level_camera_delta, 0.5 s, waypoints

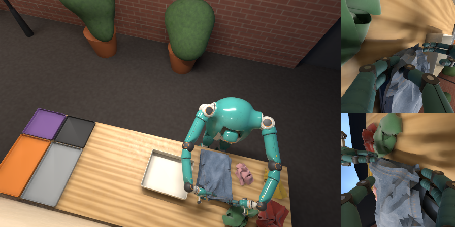R 389 1573 138, 78 60 -20, -62 79 -4, 86, tips 0 -52 145, 12 51 146, -12 51 146. L 545 1581 97, -69 71 14, -68 -71 19, 0, tips 0 8 146, 12 -5 146, -12 -8 147. Base. Camera 2483, 5 87 48, 100 -5 0

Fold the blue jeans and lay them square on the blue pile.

R500507500500500500501t500500500i500501500m500501500 Lt500472482i500520489m500523488 B500500500
